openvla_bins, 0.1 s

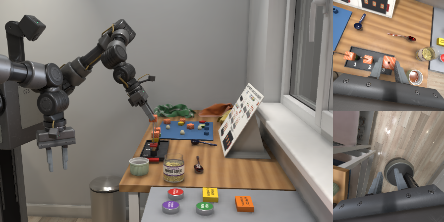R -346 177 1125, 0 98 21, -89 10 -44, 32. L -60 22 1457, 53 83 14, -7 21 -98, 31. Base. Camera 511, 0 -98 -21

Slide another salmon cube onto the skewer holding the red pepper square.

128 128 128 128 128 128 75 128 139 130 128 128 128 61 128 128 128
